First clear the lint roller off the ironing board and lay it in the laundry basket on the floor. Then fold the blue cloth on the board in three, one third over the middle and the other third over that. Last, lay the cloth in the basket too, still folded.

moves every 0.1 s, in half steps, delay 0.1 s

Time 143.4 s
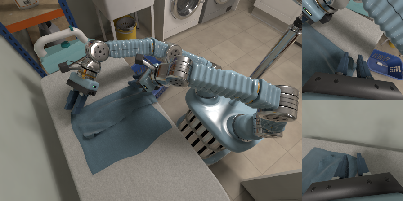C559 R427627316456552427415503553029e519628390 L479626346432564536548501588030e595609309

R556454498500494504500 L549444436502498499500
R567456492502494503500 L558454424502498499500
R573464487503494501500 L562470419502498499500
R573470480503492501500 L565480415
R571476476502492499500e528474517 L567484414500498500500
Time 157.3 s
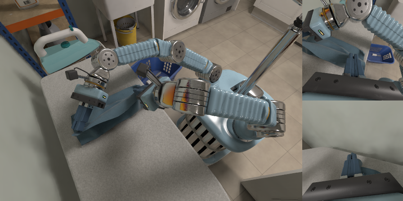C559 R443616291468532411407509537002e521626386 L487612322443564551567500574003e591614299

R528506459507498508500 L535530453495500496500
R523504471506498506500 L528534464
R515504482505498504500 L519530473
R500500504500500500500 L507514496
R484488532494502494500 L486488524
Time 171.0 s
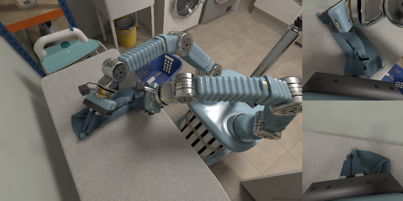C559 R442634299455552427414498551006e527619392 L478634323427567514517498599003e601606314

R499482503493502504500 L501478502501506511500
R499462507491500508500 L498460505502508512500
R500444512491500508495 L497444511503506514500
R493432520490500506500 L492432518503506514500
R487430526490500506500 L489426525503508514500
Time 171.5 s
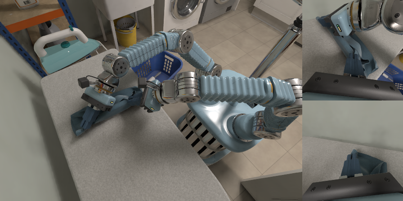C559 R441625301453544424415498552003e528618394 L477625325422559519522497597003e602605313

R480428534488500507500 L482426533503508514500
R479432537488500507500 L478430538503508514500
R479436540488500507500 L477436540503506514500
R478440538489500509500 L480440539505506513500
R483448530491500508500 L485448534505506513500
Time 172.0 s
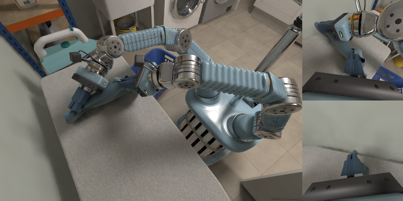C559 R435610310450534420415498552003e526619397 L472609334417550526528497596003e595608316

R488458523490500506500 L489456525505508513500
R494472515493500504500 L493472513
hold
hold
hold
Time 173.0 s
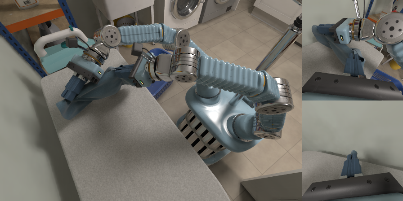C559 R433604314449529419415498552003e525619398 L470603337416544530532497595003e593610316

L504496500
hold
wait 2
R504506495503500498500 L509506495498498497500
R508516489509500495500 L513518490497494490500
R514530476512500493500 L521532479494494485500
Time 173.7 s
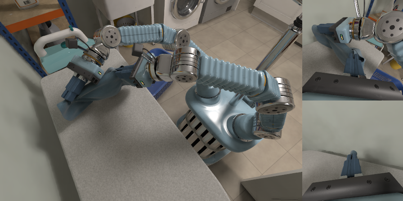C559 R433606313450532419415498552003e525620397 L471605336416547528530497595003e594609317

R523540467514500492500 L525540470493494483500
R530550456514500492500 L529548461496494484500
R531552453514500492500 L530554456496492484500
R533556449514500492500 L533558452496492484500
R532558450514500492500e502506476 L531558453496492484500
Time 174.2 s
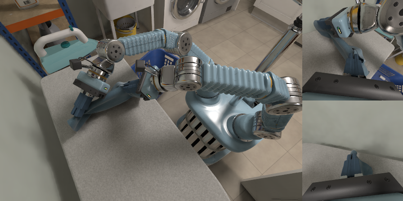C559 R439619302453544424414498552003e527619391 L476618327422559520524498597003e600606314

R531556453512500493500 L528558457497494483500
R529556458512500493500 L525556459496494484500
R526548465 L524548466496496489500
R521536472503500498500 L523536471
R515522482 L519522480
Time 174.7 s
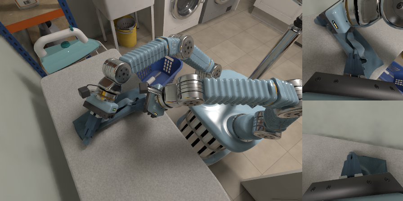C559 R445632293455552428414498552003e528619387 L482631318427567516519498598003e604605311

R509512488 L512514489
hold
R503498498
L502498499
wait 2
R503498498500500500514 L501496497500500500514
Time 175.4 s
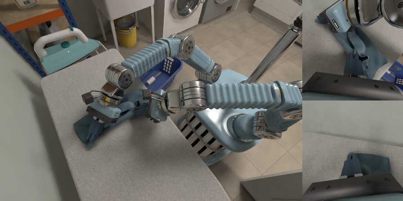C559 R446633291455553428414498552003e529619387 L483633316428567516519498598003e605604310

R507496496500500500521 L501496493500500500521
R512494493 L500496488
R515490494500500500504 L499492487500500500503
R511484496 L501482490
R506476499500500500503 L502474495501500502503
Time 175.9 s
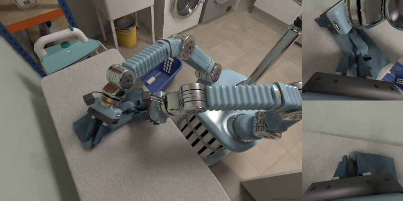C559 R448633290455553428414498552027e530618387 L483633314428567516519498598027e605605309

R503466501 L502466499
R502462503501500502500 L503462501
R506470515505494504500 L513468502500502500500
R512482530509488509500 L524476502500504500496
R517486548512480514500 L539480504498506501500
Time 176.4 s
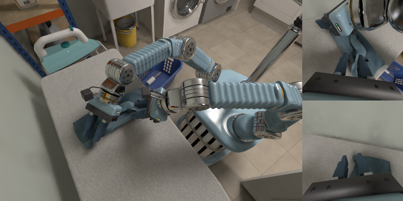C559 R449626291456553428413495549030e530618387 L484626313428567516520498598029e605605309

R522488559515474515504 L547478506498508501500
R523486565518472515500 L553476505498510501500
R524486567520470516497 L553476505499512498495
R525486564521470518500 L556476505499510498500
R521486566520472516500 L554478506499510498500
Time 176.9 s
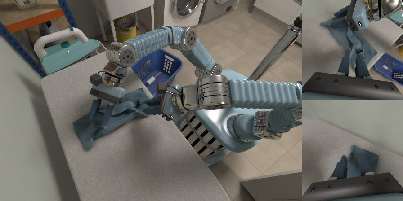C559 R454624306465559427406478527031e532614398 L495621314429567521528499596021e616602306

R522486568520472516500 L547478506498508501500
R520484569519470517500 L531486503498506501500
R519484570519470517500 L516492500
R517486571520470516500 L507496501500502500503
R518486573520472516505
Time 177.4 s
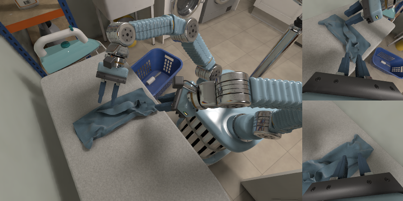C559 R459621323473566430408462499031e534612407 L503618315430567524532500595021e622601304

R519488572521472518503 L502496499500500500496
R519486572520472519500
R521486566520472516500
R517488555516476512500
R513490539512482509500
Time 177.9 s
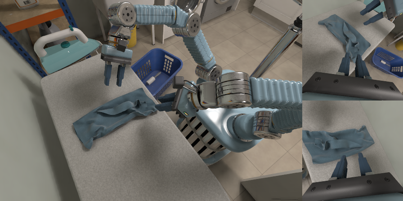C559 R463618340479574436418451471034e537610412 L503617315430567524533500595020e622601304

R507494521
hold
hold
hold
R510498494508502502500 L518498495502502503500
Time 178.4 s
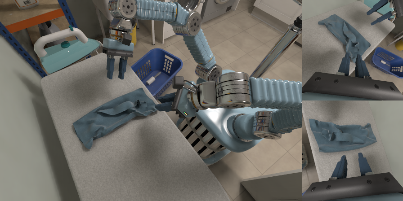C559 R464617344481576438421450464034e537610413 L503617315430567524533500595020e622601304

R519500489518504504500 L537500488504504507500
R531502478526506506500 L559498478505506513500
R536504475533506506503 L569498475506506515500
R541506470536508507500 L578498475506508515500
R542504469538508506500 L579498474506508515500
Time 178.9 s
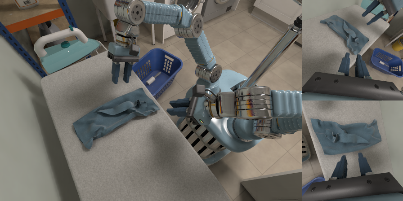C559 R471619339475587457421456457037e539609405 L516618310425558530537499593020e639601298

R544504468536508507495 L580498476507508517500
R549508465539508508500 L578500475507508517500
R552514462536508507500 L562498479505506513500
R550522458533508506500 L544496484504504507500
R539540467528506505500 L523496492
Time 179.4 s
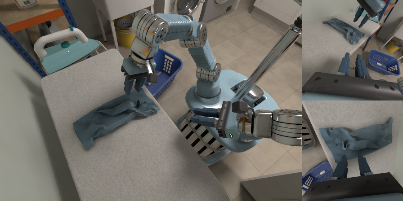C559 R482622329468594487420466451032e542610389 L533618304420547537542500591020e657606294

R525554479524504505500 L508496498500502500500
R509552492
R501540497
R499520503
R499506503
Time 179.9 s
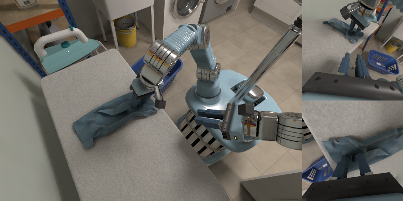C559 R485633326466594498420470449032e544609389 L533618303420547538543499591020e658606294

hold
L503498501
hold
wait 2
L500496504
R499496503
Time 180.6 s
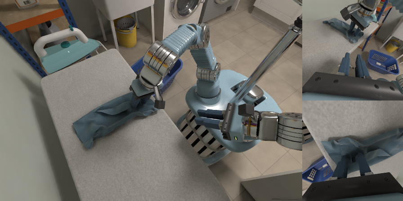C559 R485633326466594498420470449032e544609389 L534618303420547538543499590020e658606294

hold
L499498503
hold
hold
R504500503500500500490
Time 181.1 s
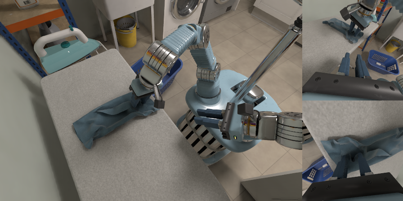C559 R484633326466594497420470449032e543609389 L533618304420547538543499591020e658606294

R504502503500500500490e493502504
R504502503500500500490
R502500503500500500490
R502498503500500500490
R502496503500500500497
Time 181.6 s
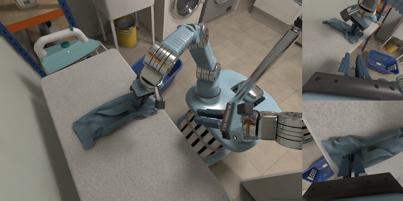C559 R485633326466594498420470449011e543609390 L533618304420547538543499591020e658606294

R501498502500500500494
hold
hold
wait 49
R502494503
R502488503494500497500
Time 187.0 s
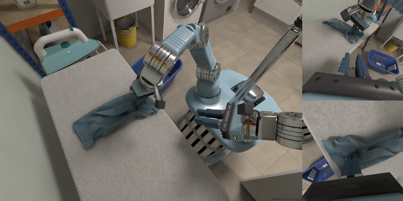C559 R485634326466594498420470449003e543609390 L533618304420547538543499591020e658606294

R501482506486500492500
R500476512475500484500
R500470516470500480500
R500468521467500477500
R500468521467500477500
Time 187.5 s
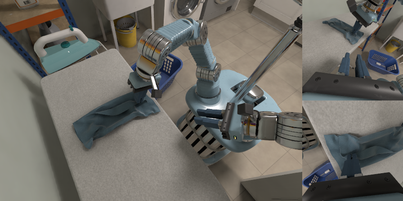C559 R485629329476595482416470454003e542608397 L533618304420547538543499590020e658606294

R498472524465500478500
R498478524465500478500
R497486527466500476500
R497492527467500477500
R497500527467500477500
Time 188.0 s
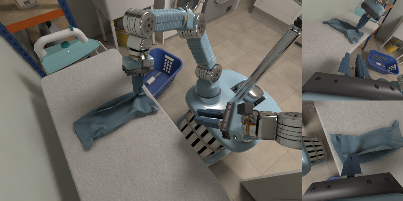C559 R484624335494589454411475462003e541608409 L533618304420547538543499590020e658606294

R497504527465500478500 L503496501
R496512525466500476500
R498514524467500477500
R498516522467500477500
R498518522465500478500
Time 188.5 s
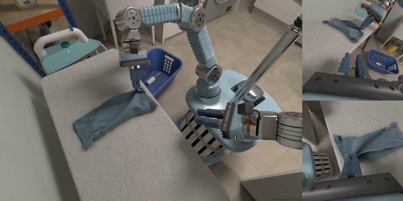C559 R483627341509572431407482469003e544607420 L533618304420547538543499590020e658606294

R498518517468500479500
R498516513474500482500
R499510510479500487500
R499508507485500490500
hold
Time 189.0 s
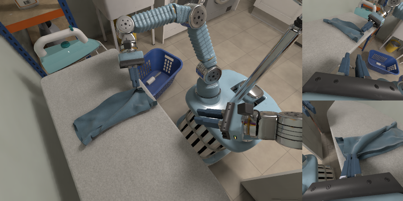C559 R482632344518551416405488473003e544608424 L533618304420547538543499590020e658606294

R501500502
R501496502500500500500
hold
hold
hold
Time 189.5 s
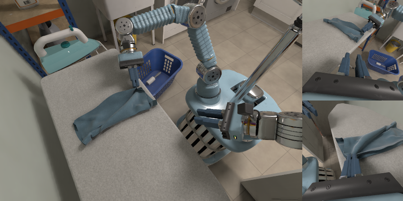C559 R482632345519549415404489473003e544608425 L533618304420547538543499591020e658606294

hold
R504498500
R505498497
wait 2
R501498502
hold
R504498503500500500508
R508498502
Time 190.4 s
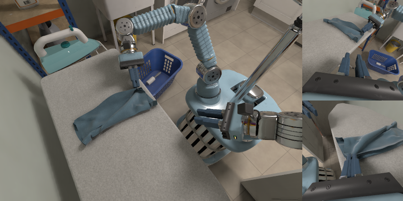C559 R482633344519549415404489473003e544608425 L533618304420547538543499591020e658606294

R509498504500500500512
R507498505
R505496509
R499492519
R496486525501500502504
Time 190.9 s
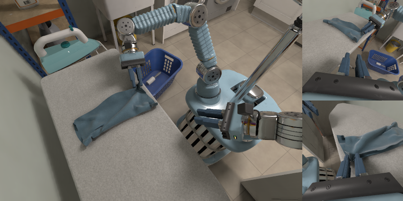C559 R484633346519549415404490473017e546607425 L533618304420547538543499590020e658606294

R494478522507498505500
R498470513517496509506
R500466504527494512500
R504468500534494515506
R508470493535494517500
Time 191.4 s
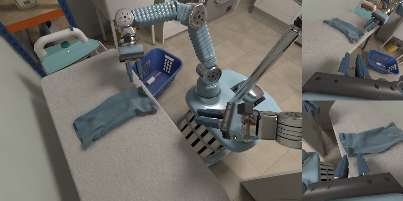C559 R482627349518561423406487468033e544608423 L533618304420547538542500591020e658606294

R513474486535494517507
R515480482535494517500
R516488480535494517505
R516494480535494517500
R516498480535494517504
